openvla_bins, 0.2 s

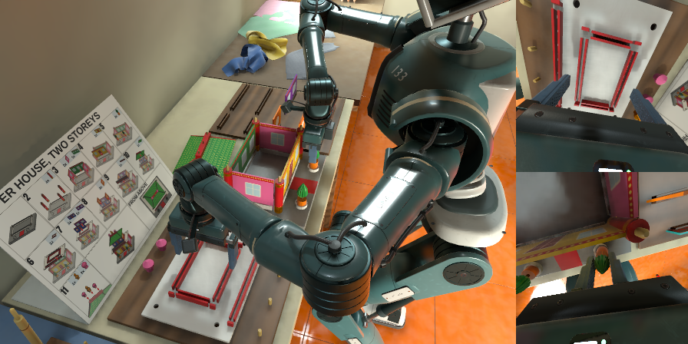R 152 -48 1100, 4 66 75, 30 -72 62, 25. L -108 171 836, 0 76 66, -95 -20 23, 110. Base. Camera 749, 0 -76 -65

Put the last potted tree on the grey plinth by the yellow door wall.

126 130 126 126 128 128 3 128 128 128 128 128 128 254 128 128 128
